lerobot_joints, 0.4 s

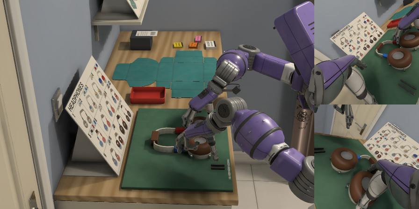R joints 126 43 -79 117 69 -76 51, 519 -57 57, 4 1 -100, 91 42 4, 89, tips 15 -7 125, 23 97 126, 6 97 126, -11 44 55. L joints 137 64 -81 109 89 -74 25, 527 218 121, 2 -1 -100, -92 40 -2, 96, tips 15 13 123, 24 -105 125, 6 -106 125, -10 -41 66. Torso joints 357. Base. Camera 537 1467 988, 8 -87 -48, -100 -8 -3
{"right_j1.pos": 125.8, "right_j2.pos": 42.7, "right_j3.pos": -78.9, "right_j4.pos": 117.2, "right_j5.pos": 69.0, "right_j6.pos": -76.0, "right_j7.pos": 51.4, "right_grip.pos": 93, "right_thumb_x.pos": 14.8, "right_thumb_y.pos": -6.8, "right_thumb_z.pos": 124.6, "right_index_x.pos": 23.4, "right_index_y.pos": 97.0, "right_index_z.pos": 126.0, "right_middle_x.pos": 6.2, "right_middle_y.pos": 97.2, "right_middle_z.pos": 126.3, "right_ring_x.pos": -10.8, "right_ring_y.pos": 43.6, "right_ring_z.pos": 55.3, "left_j1.pos": 137.0, "left_j2.pos": 63.8, "left_j3.pos": -81.0, "left_j4.pos": 109.4, "left_j5.pos": 89.1, "left_j6.pos": -74.2, "left_j7.pos": 24.8, "left_grip.pos": 100, "left_thumb_x.pos": 15.3, "left_thumb_y.pos": 12.7, "left_thumb_z.pos": 122.7, "left_index_x.pos": 23.6, "left_index_y.pos": -104.6, "left_index_z.pos": 124.7, "left_middle_x.pos": 6.4, "left_middle_y.pos": -106.4, "left_middle_z.pos": 125.4, "left_ring_x.pos": -9.9, "left_ring_y.pos": -40.6, "left_ring_z.pos": 65.5, "t1.pos": 356.7, "forward.pos": 0.0, "left.pos": 0.0, "turn_left.pos": 0.0}

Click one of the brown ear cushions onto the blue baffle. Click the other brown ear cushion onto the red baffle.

{"right_j1.pos": 125.6, "right_j2.pos": 42.8, "right_j3.pos": -79.0, "right_j4.pos": 117.6, "right_j5.pos": 68.5, "right_j6.pos": -75.9, "right_j7.pos": 51.8, "right_grip.pos": 77, "right_thumb_x.pos": 14.8, "right_thumb_y.pos": 7.9, "right_thumb_z.pos": 127.5, "right_index_x.pos": 22.2, "right_index_y.pos": 88.4, "right_index_z.pos": 127.5, "right_middle_x.pos": 5.8, "right_middle_y.pos": 90.2, "right_middle_z.pos": 126.4, "right_ring_x.pos": -10.8, "right_ring_y.pos": 43.7, "right_ring_z.pos": 55.3, "left_j1.pos": 137.0, "left_j2.pos": 63.8, "left_j3.pos": -81.0, "left_j4.pos": 109.5, "left_j5.pos": 89.1, "left_j6.pos": -74.2, "left_j7.pos": 24.8, "left_grip.pos": 100, "left_thumb_x.pos": 15.3, "left_thumb_y.pos": 13.3, "left_thumb_z.pos": 122.9, "left_index_x.pos": 23.6, "left_index_y.pos": -105.6, "left_index_z.pos": 124.7, "left_middle_x.pos": 6.4, "left_middle_y.pos": -106.6, "left_middle_z.pos": 125.3, "left_ring_x.pos": -9.9, "left_ring_y.pos": -40.6, "left_ring_z.pos": 65.6, "t1.pos": 356.7, "forward.pos": 0.0, "left.pos": 0.1, "turn_left.pos": 0.0}
